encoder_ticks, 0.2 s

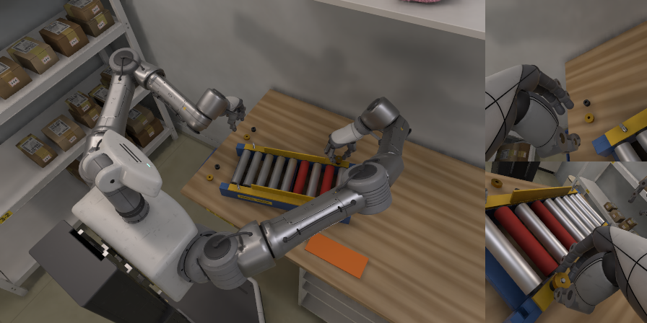R joints 86 51 -106 51 -30 89 57, 670 -255 94, 0 1 -100, -61 80 1, 18, tips 16 33 134, 26 69 135, 6 65 135, -11 45 62. L joints 91 55 -82 136 62 -97 118, 561 110 181, 0 1 -100, -95 -31 0, 39, tips 14 -23 134, 26 -77 135, 7 -78 136, -11 -43 71. Torso joints 632. Base. Camera -41 -505 1103, 41 43 -80, 59 -80 -12
3029,2628,847,2626,1701,3058,2697,18,16,33,134,26,69,135,6,65,135,-11,45,62,3088,2675,1118,3598,2752,949,3395,39,14,-23,134,26,-77,135,7,-78,136,-11,-43,71,632,0,0,2048

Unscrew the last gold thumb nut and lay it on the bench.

3045,2554,824,2528,1639,3198,2499,3,18,62,123,23,53,129,6,53,129,-11,46,60,3088,2676,1118,3599,2753,949,3396,39,14,-23,134,26,-77,135,7,-78,136,-11,-43,71,632,0,0,2048
